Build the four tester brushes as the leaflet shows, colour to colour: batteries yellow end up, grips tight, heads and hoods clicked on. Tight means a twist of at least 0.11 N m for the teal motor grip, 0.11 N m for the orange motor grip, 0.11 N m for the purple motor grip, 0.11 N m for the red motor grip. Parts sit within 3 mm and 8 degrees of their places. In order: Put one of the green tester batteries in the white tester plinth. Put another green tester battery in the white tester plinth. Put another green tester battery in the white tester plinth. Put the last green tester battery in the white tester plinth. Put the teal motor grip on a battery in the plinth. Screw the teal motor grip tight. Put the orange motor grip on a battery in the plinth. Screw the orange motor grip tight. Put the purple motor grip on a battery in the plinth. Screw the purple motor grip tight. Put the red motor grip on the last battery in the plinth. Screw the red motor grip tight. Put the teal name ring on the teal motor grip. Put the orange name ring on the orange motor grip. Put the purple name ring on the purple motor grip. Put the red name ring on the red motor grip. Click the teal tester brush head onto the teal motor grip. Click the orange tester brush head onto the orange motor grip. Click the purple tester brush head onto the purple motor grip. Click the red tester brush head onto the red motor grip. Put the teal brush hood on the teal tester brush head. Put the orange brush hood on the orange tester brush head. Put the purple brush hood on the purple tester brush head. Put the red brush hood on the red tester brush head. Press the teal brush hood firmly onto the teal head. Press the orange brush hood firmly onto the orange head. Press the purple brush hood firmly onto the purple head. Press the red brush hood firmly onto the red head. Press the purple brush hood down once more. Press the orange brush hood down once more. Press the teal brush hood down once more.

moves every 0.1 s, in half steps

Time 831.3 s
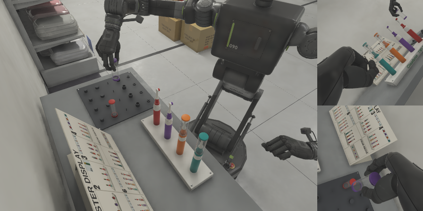C546 R458618417499600499470499405022t515528624i524565625m507565625r490543556l478542551e479594514 L596657340422561489562577484000t535435602i521458564m506460564r490462559l478463555e707603365

R577436465e486496460
R578448457e481500446
R581460447
R582480436
R580486427
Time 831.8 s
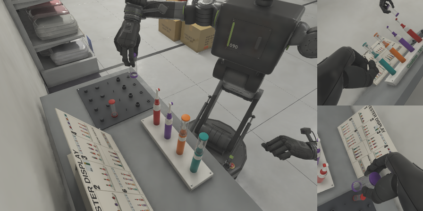C546 R479606405500600498470498405022t515528624i524565625m507565625r490543556l478542551e474594498 L596657340422561489562577484000t535435602i521458564m506460564r490462559l478463555e707603365

R579496426
R576498428
R572500431
R571500435
R566500441e510490420
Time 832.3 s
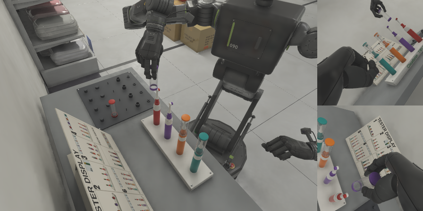C546 R498605386500600498470498405022t515528624i524565625m507565625r490543556l478542551e474594473 L596657340422561489562577484000t535435602i521458564m506460564r490462559l478463555e707603365

R560498451
R551498458
R543502465
R529510476
R518518488
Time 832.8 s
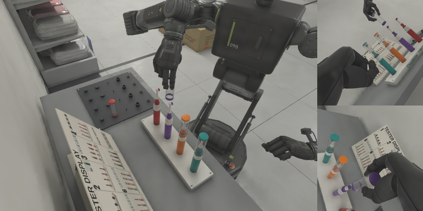C546 R512606375500600498470499405022t515528624i524565625m507565625r490543556l478542551e477593458 L596657340421561489562577485000t535435602i521458564m506460564r490462559l478463555e707603365

R507522496
R501518502
hold
hold
R498498501
hold
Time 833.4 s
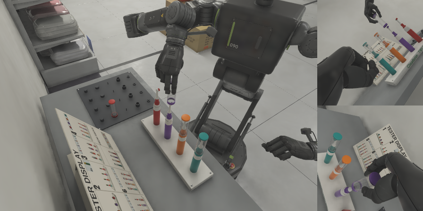C546 R513610374500600498470498405022t515528624i524565625m507565625r490543556l478542551e477595457 L596657340421561489562577484000t535435602i521458564m506460564r490462559l478463555e707603365

hold
hold
R498498504
R497498505
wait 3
R500504503
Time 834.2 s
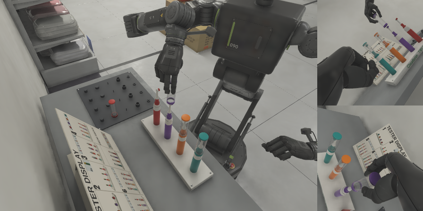C546 R512610375500600498470498405022t515528624i524565625m507565625r490543556l478542551e477595458 L596657340422561489562577484000t535435602i521458564m506460564r490462559l478463555e707603365

R498508504
R498510504
R498512504
R498516501
R498518501
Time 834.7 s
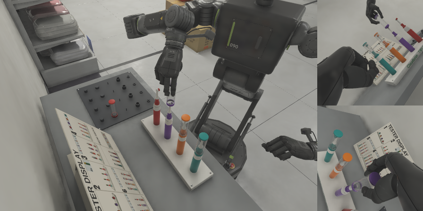C546 R512613375500600498470498405022t515528624i524565625m507565625r490543556l478542551e477597459 L596657340421561489562577484000t535435602i521458564m506460564r490462559l478463555e707603365

R498520501
R500522500
R500522500
R498522501
R497522503
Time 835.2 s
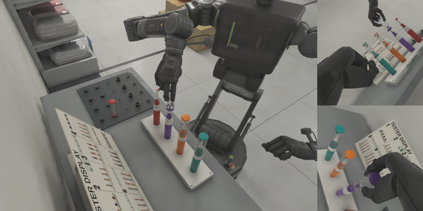C546 R512619375500600498470498405022t515528624i524565625m507565625r490543556l478542551e477600460 L596657340421561489562577485000t535435602i521458564m506460564r490462559l478463555e707603365

R498524501
R498522501
R498520501
R498520501
R498518501
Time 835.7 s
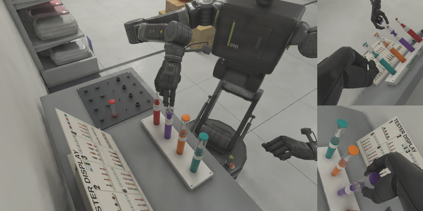C546 R512625374500600498470498405022t515528624i524565625m507565625r490543556l478542551e477603461 L596657340422561489562577484000t535435602i521458564m506460564r490462559l478463555e707603365

R498516501
R497512503
R498508504
R500504503498500501500
hold
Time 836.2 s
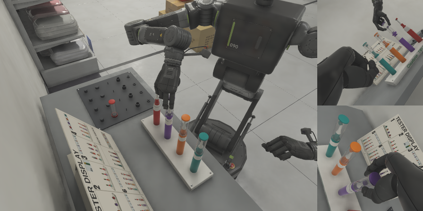C546 R512629375500600498470498405022t515528624i524565625m507565625r490543556l478542551e477605462 L596657340422561489562577484000t535435602i521458564m506460564r490462559l478463555e707603365

hold
R498498501
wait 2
R500502503
R500504503
R498506501
R498506501
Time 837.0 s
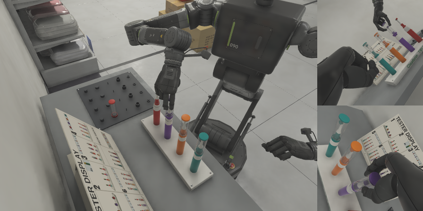C546 R512630375499600498470498405022t515528624i524565625m507565625r490543556l478542551e477605462 L596657340421561489562577484000t535435602i521458564m506460564r490462559l478463555e707603365

R498506501
R497506503
R497504503
R500504503
hold
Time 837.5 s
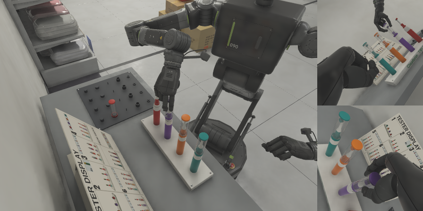C546 R512631375499600498470498405022t515528624i524565625m507565625r490543556l478542551e477606463 L596657340422561489562577484000t535435602i521458564m506460564r490462559l478463555e707603365

hold
hold
R498500501
R498502501
hold
R500502503
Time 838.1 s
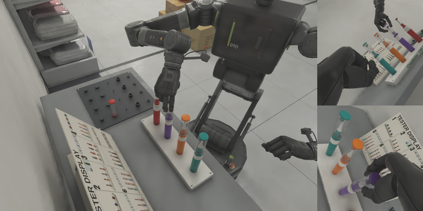C546 R512632374499600498470498405022t515528624i524565625m507565625r490543556l478542551e477607463 L596657340422561489562577484000t535435602i521458564m506460564r490462559l478463555e707603365

R500504503e496496501
hold
R498500501
hold
hold
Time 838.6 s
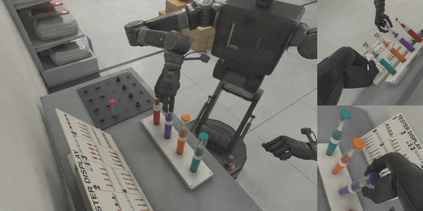C546 R512633375499600498470498405022t515528624i524565625m507565625r490543556l478542551e477606463 L596657340421561489562577484000t535435602i521458564m506460564r490462559l478463555e707603365

hold
R500500503t502522492i498488496m499490496
R500502503t502524492i497487496m499489496
R500504503t502525491i497486495m499488495
R498504501
R498502501
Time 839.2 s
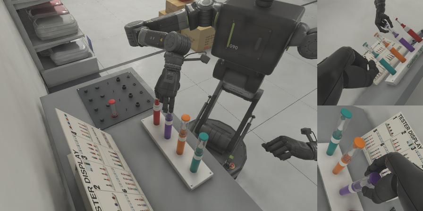C546 R512633375499600498470498405021t515529624i523564625m506565625r490543556l478542551e477607463 L596657340421561489562577484000t535435602i521458564m506460564r490462559l478463555e707603365

R498502501
R500504503
R500506503
R498506501
R497508503
R498510501
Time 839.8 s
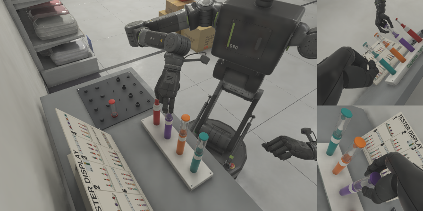C546 R512634375499600497470497405021t515529624i523564625m506565625r490543556l478542551e477607463 L596657340421561489562577484000t535435602i521458564m506460564r490462559l478463555e707603365

R498510501
R498512501
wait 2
Rt501523493i499487497m500490497
R497508503t501521494i499488497
R497506503t501520494i498489497m501491497
R498506501t501519494
R498502501
R498500501t501518495i499490497m500492498
